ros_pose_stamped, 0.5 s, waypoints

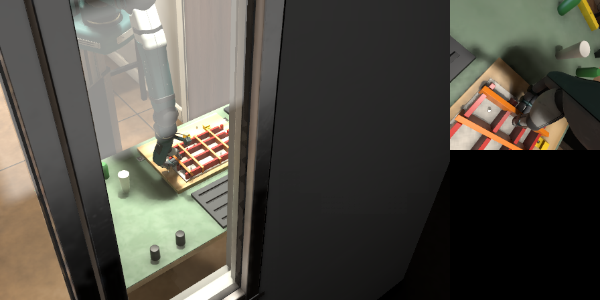R 431 -210 33, 21 59 -78, -51 -62 -60, 3, tips 13 28 126, 21 45 118, 5 47 119. Base. Camera 1104 -1374 1257, -29 69 -66, 92 39 1
pose: {position: {x: 0.4306, y: -0.2099, z: 0.0334}, orientation: {x: -0.900, y: 0.287, z: -0.010, w: 0.329}}
gripper: {position: 0.0035}
thumb: {thumb_x: 0.0129, thumb_y: 0.0277, thumb_z: 0.1260}
index: {index_x: 0.0212, index_y: 0.0450, index_z: 0.1183}
middle: {middle_x: 0.0052, middle_y: 0.0474, middle_z: 0.1186}
base: {forward: 0.0000, left: 0.0000, turn_left: 0.000}

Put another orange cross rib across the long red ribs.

pose: {position: {x: 0.4282, y: -0.2134, z: 0.0291}, orientation: {x: -0.898, y: 0.291, z: -0.011, w: 0.329}}
gripper: {position: 0.0000}
thumb: {thumb_x: 0.0128, thumb_y: 0.0342, thumb_z: 0.1246}
index: {index_x: 0.0208, index_y: 0.0431, index_z: 0.1174}
middle: {middle_x: 0.0051, middle_y: 0.0456, middle_z: 0.1176}
